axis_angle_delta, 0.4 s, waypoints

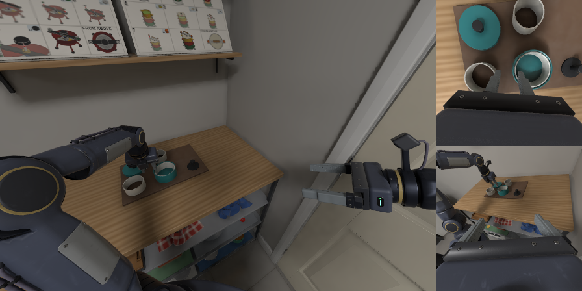R 346 -153 282, 32 85 -43, 90 -41 -14, 110. L 442 430 93, 26 17 -95, 55 -84 0, 38. Base. Camera 56 20 562, 79 18 -59, 23 -97 0

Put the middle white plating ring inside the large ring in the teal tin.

right rotation: -0.15 -0.84 -0.51 0.1
left position: -5.4 4.7 -0.3; rotation: -0.12 0.15 0.98 7.2
base: 0.0 0.0 0.0
